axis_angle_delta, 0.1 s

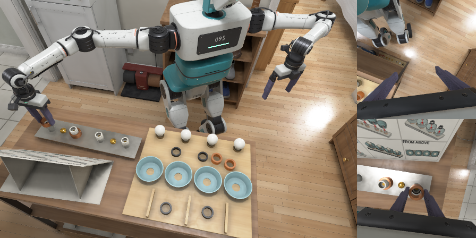R 82 -800 95, 0 0 -100, -56 -83 0, 49. L 345 250 162, 0 0 -100, 0 100 0, 128. Base. Camera 865 -495 935, -55 25 -79, 37 93 3

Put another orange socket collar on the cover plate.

right position: 0.1 0.0 -0.2; gripper: 3.9
base: 0.0 0.0 0.0
